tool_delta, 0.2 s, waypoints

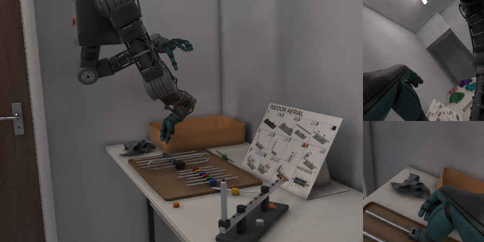R -91 483 1990, -24 97 -9, -35 0 94, 25, tips 15 27 124, 24 67 125, 6 67 125, -10 40 66. L -7 120 1973, 42 71 -56, -42 70 57, 96, tips 15 12 123, 21 -106 124, 4 -106 125, -13 -107 122. Base. Camera 579, -1 20 98, 100 4 0

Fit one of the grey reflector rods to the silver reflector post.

R496504530500500500502t500499500i500501500m500501500r500500499 L500501500 B500500500
